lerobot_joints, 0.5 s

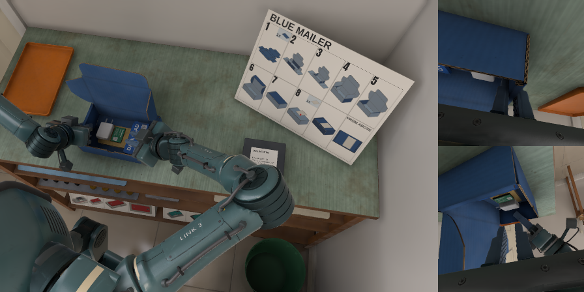R joints 102 32 -136 110 26 11 48, 405 2 116, 5 82 -57, -100 2 -7, 15. L joints 81 41 -123 130 -157 84 -59, 396 179 47, 60 15 -79, -24 97 0, 9. Torso joints 415. Base. Camera 146 -380 984, 36 17 -92, 44 -90 1
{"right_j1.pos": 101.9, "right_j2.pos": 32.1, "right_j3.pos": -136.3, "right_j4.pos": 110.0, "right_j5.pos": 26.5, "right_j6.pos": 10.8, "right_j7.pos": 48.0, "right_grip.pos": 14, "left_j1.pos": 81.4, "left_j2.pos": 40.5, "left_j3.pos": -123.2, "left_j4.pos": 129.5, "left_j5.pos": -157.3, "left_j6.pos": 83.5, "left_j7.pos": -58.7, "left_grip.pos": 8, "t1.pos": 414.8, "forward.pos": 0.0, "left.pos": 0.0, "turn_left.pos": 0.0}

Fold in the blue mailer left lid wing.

{"right_j1.pos": 109.2, "right_j2.pos": 25.3, "right_j3.pos": -143.2, "right_j4.pos": 110.9, "right_j5.pos": 25.8, "right_j6.pos": 12.4, "right_j7.pos": 51.4, "right_grip.pos": 17, "left_j1.pos": 81.2, "left_j2.pos": 40.5, "left_j3.pos": -123.4, "left_j4.pos": 129.2, "left_j5.pos": -157.7, "left_j6.pos": 83.0, "left_j7.pos": -58.7, "left_grip.pos": 0, "t1.pos": 414.5, "forward.pos": -0.1, "left.pos": 0.0, "turn_left.pos": 0.0}
